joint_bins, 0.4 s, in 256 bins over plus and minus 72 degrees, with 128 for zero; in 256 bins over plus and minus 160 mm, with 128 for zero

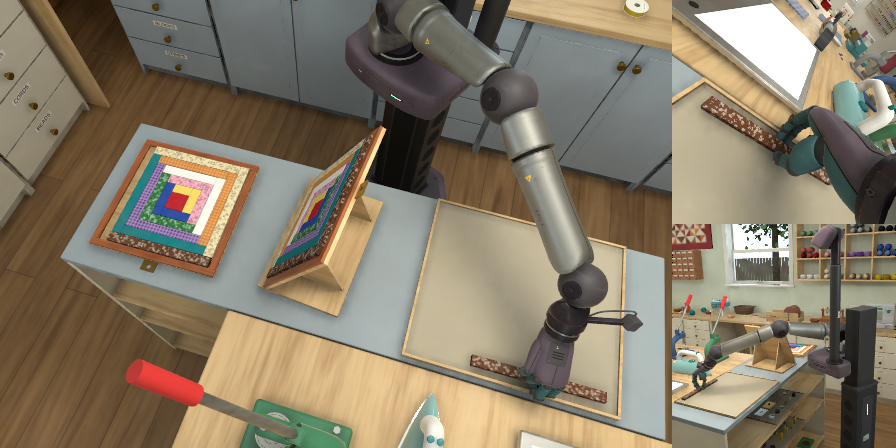R joints -72 81 -20 28 -8 45 50, 412 698 906, 0 0 -100, 88 48 0, 17, tips 15 33 124, 23 66 125, 6 66 125, -10 41 59, -21 40 54. Torso joints 745. Base. Camera 819 525 1894, -33 -31 -89, -70 72 1

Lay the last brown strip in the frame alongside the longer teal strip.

128 125 128 129 128 129 127 7 128 128 128 128 128 128 128 128 128 128 129 126 128 129 127 128 128 128 128
